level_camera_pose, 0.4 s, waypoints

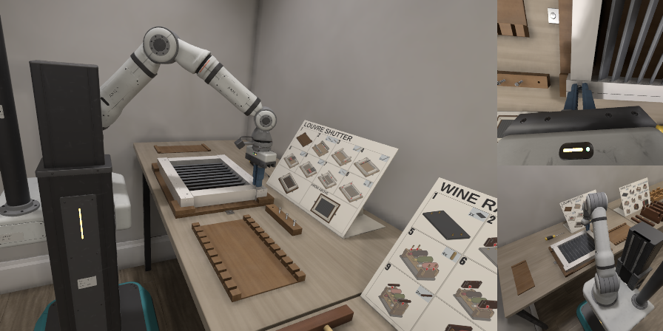R 66 376 935, -1 100 1, -58 -1 81, 8. Base. Camera 445, 3 32 95, 100 -9 0
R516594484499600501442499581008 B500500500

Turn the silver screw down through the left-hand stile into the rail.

R516594484499600501442499581015
